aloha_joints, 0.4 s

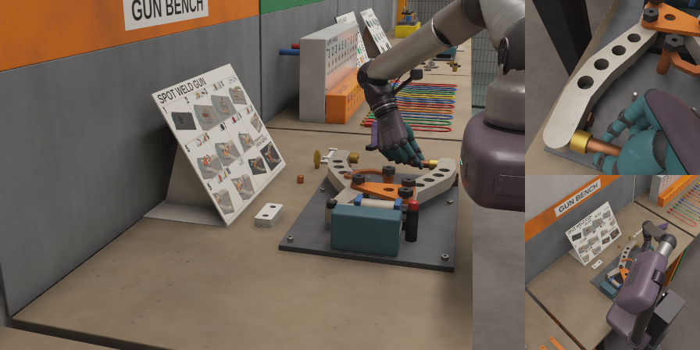R joints 78 81 44 58 -49 95 -112, 254 -446 52, -54 -23 -81, -2 97 -26, 7, tips 19 28 125, 19 55 126, 7 45 63, -10 43 56, -22 42 51. Torso joints 804. Base. Camera 161 962 487, 31 -90 -32, -95 -32 -1
[1.361, 1.413, 0.767, 1.006, -0.851, 1.656, -1.956, 0.08, 0.019, 0.028, 0.125, 0.019, 0.055, 0.126, 0.007, 0.045, 0.063, -0.010, 0.043, 0.056, -0.022, 0.042, 0.051, 0.804, 0.000, 0.000, 0.000]

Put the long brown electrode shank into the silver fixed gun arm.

[1.367, 1.413, 0.778, 1.009, -0.859, 1.661, -1.953, 0.26, 0.016, 0.019, 0.124, 0.015, 0.071, 0.125, 0.007, 0.044, 0.067, -0.010, 0.042, 0.060, -0.021, 0.040, 0.054, 0.804, 0.000, 0.000, 0.000]
